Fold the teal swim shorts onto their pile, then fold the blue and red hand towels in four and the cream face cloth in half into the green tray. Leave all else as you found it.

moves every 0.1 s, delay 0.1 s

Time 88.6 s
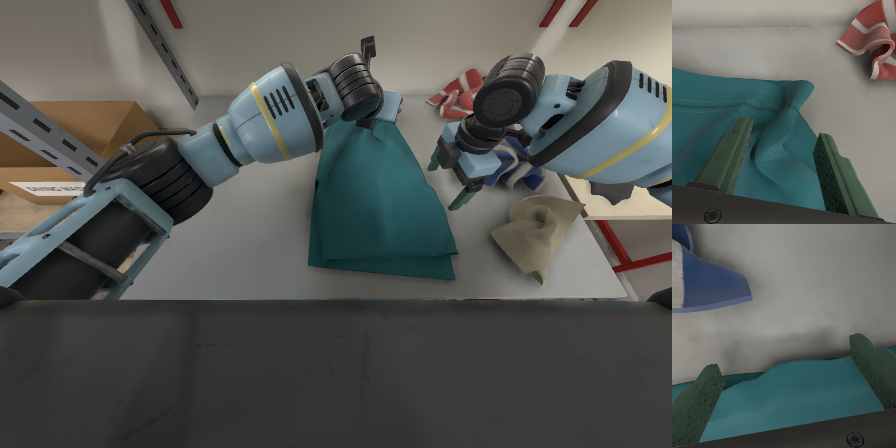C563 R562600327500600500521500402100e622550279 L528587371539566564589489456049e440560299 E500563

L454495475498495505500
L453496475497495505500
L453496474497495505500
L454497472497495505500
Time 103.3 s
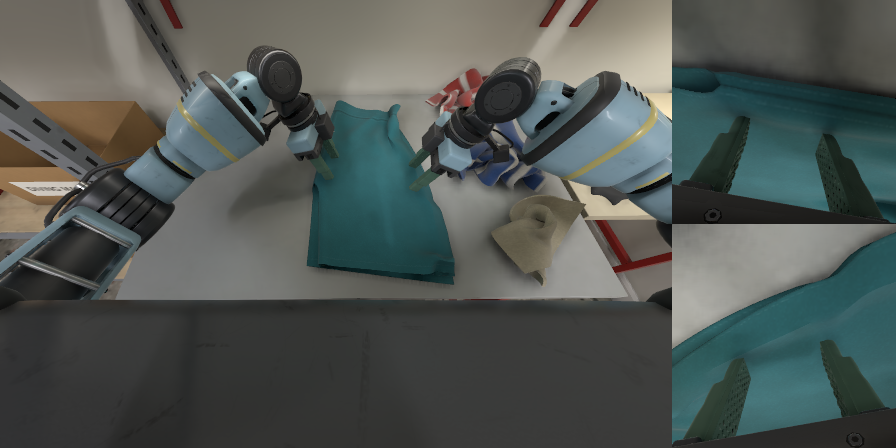C563 R546599334466594505486501401057e620556279 L501599341541591493518499598053e423570293 E500563

L502500502500498501500
R500500500500500500500
hold
hold
hold
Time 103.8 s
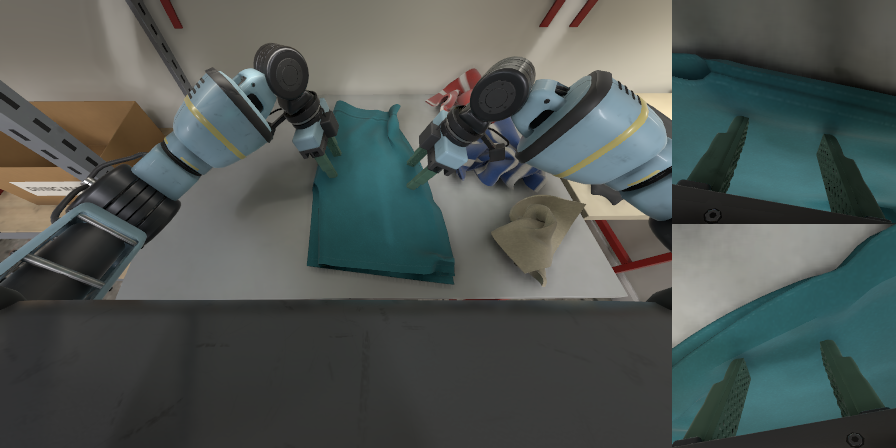C563 R546600336466594505485500401057e619556280 L502600342540592494515500599055e426569294 E500563

R502503499 L500504500
R503506499 L500507500
R502505499
R501502500
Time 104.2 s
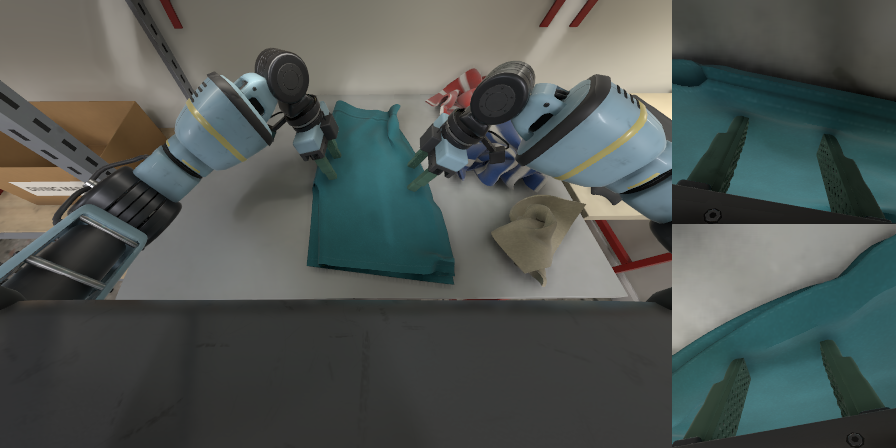C563 R546601335466594505485500401057e619557279 L502601342540592494515500599055e426570294 E500563

hold
hold
R500502500 L500502500
R500503500 L500503500
R500502500500500500497 L500503500
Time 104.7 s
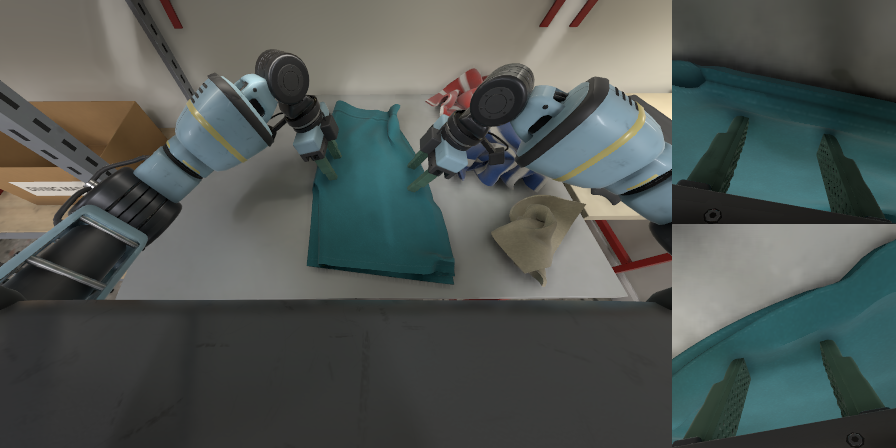C563 R547602335466594505485500401057e619557279 L502602342540591494515500599055e426570294 E500563

R500501500500500500509
hold
hold
R500500500
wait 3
R500502500 L500502500
R500503500 L500503500
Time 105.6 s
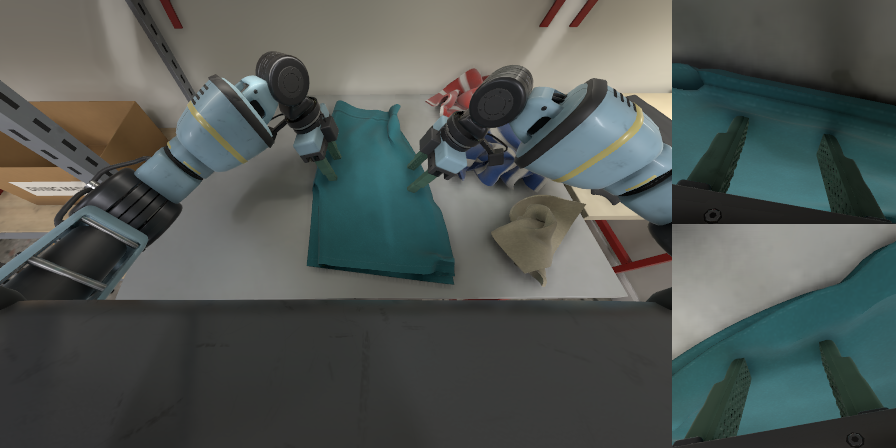C563 R547602335466594506485500401056e619557279 L502602342540591494515500599055e426570294 E500563

R500503500 L500503500
hold
hold
R500502500500500500492 L500502500500500500492
hold
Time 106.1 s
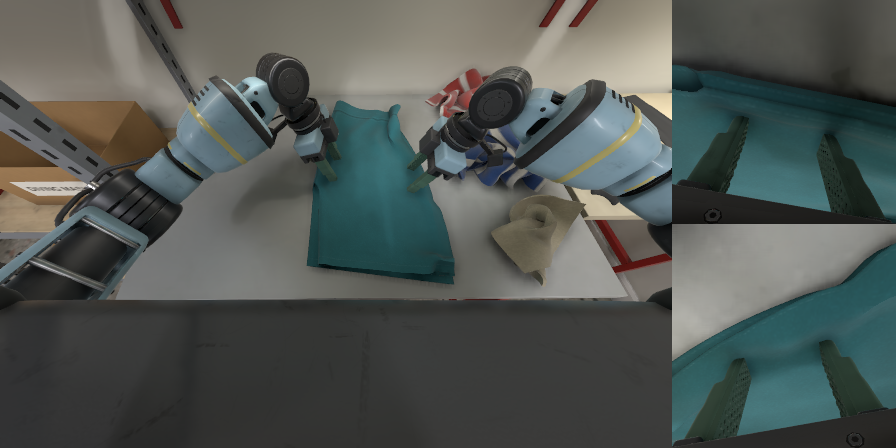C563 R547603335466594506485500401056e619557279 L502603342540591494515500599056e426570294 E500563

hold
hold
R500502500499500500495 L500502500499500500495
hold
